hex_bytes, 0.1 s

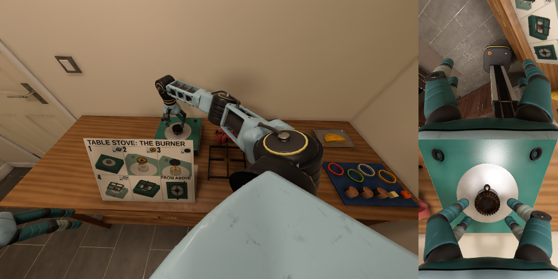R -184 531 563, 0 100 -1, -100 0 5, 62, tips 19 -40 131, 19 39 131, -19 39 131, -19 -39 131. L -349 354 13, 0 100 0, 62 0 79, 112, tips 19 66 131, 19 -66 131, -19 -66 131, -19 66 131. Base. Head -52 50. Camera 671, 0 77 64, 100 0 0

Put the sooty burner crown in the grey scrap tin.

8008008008008008006EB800800800800800800800800800800800800800800800800800800000800800800800800800800800800800800800800800800800800
